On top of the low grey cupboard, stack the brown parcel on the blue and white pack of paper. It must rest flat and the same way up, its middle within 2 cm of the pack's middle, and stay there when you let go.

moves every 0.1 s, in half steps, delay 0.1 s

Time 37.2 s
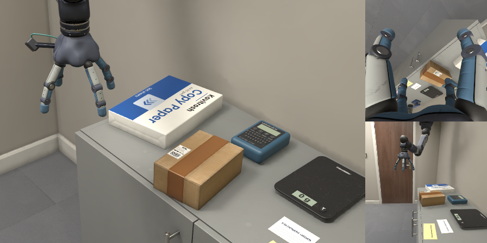C532 R449651510500600500573500569150t500414647i586500647m500586647r414500647e433608572

hold
Rt500498499i503500499m500503499r497500499
Rt500490495i510500495m500510495r490500495
Rt500481488i520500489m500520489r480500489
Rt500477483i524500484m500524484r476500484
Rt500483485i519500486m500519486r481500486
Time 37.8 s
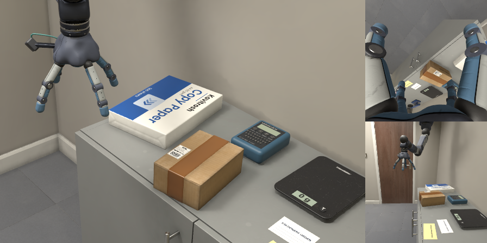C532 R449651510500600500573500569150t500396635i604500637m500604637r396500637e433608572

hold
Rt500497497
hold
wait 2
R500502500e500494502
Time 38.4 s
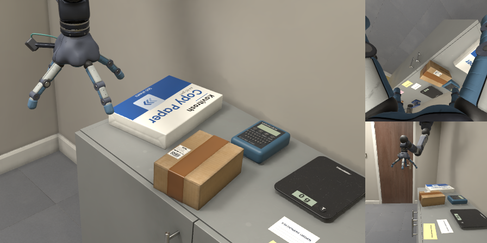C532 R449651510500600500573500569150t500387627i613500629m500613629r387500629e433608572

Re499488504
Re499482506
Re499478506
Re498472508
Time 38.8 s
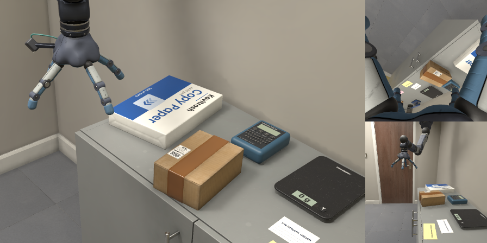C532 R449651510500600500573500569150t500387627i613500629m500613629r387500629e433605573

Re498468508
Re498466508
Re498464508
Re499462506
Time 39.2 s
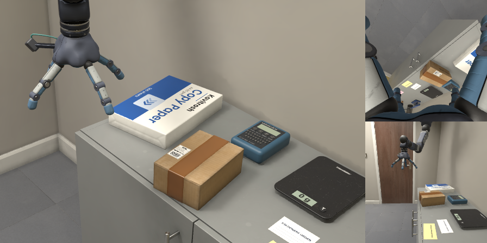C532 R449652510500600500573500569150t500387627i613500629m500613629r387500629e432597574

Re499464506
Re499468504
Re499470504
R500498500e500474502
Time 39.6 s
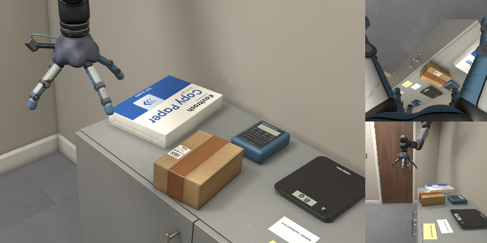C532 R449652510500600500573500569150t500387627i613500629m500613629r387500629e432590575

Re500480502
hold
hold
hold
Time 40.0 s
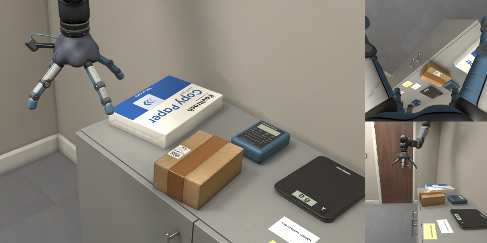C532 R449651510500600500573500569150t500387627i613500629m500613629r387500629e432587575

hold
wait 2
B505498500
B514495500
B526492500
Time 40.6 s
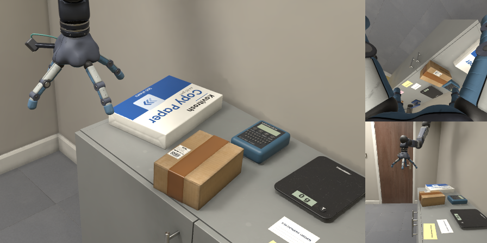C532 R449652509500600500573500569150t500387627i613500629m500613629r387500629e433587573

B536489501
B545486501
B552483501
B558481501
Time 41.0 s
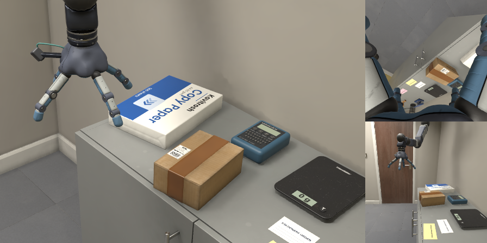C532 R457651494500600500573500569150t500387627i613500629m500613629r387500629e442587555

B562480501
B564479501
B563480501
B561481501
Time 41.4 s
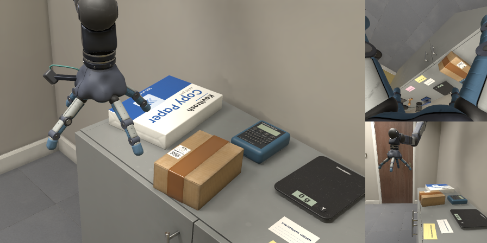C532 R470651468500600500572500569150t500387627i613500629m500613629r387500629e454587529

R500500502 B556482501
B550483501
B542486501
B533490500
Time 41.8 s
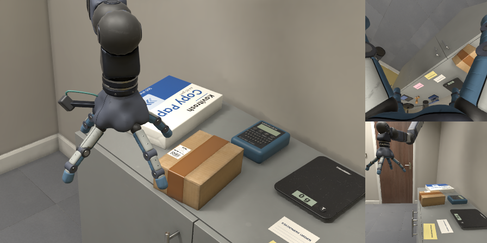C532 R480651446500600500572500569150t500387627i613500629m500613629r387500629e464587509

B522493500
B511496500
hold
hold
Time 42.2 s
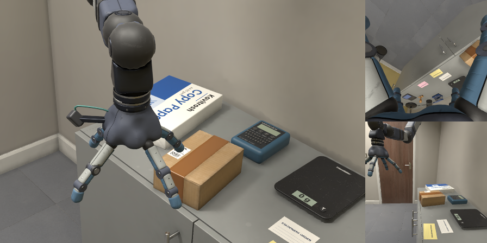C532 R484651438500600500572500569150t500387627i613500629m500613629r387500629e467587503

hold
hold
R502500502
R507504518
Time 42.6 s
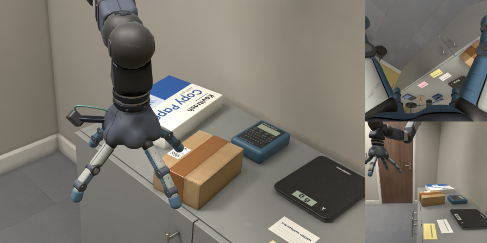C532 R484651438500600500572500569150t500387627i613500629m500613629r387500629e467587503

R515508538500498500500
R526516563
R534520581500496500500
R538524594500494500500
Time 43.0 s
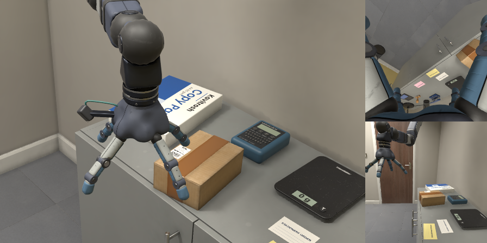C532 R489654451500600500571500571150t500387627i613500629m500613629r387500629e467594514

R539524596500494500500
R541526600502494500500
R541526600502494498500
R539528598500494498500
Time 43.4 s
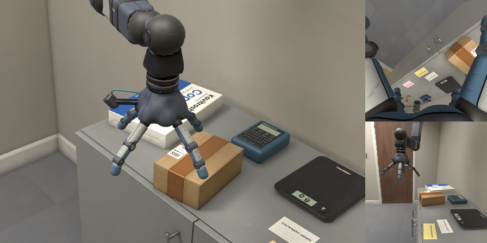C532 R498660472500600500568500574150t500387627i613500629m500613629r387500629e465600530

R539528598500494500500
R539530598502494500500
R541532596502492498500
R539534596500492498500
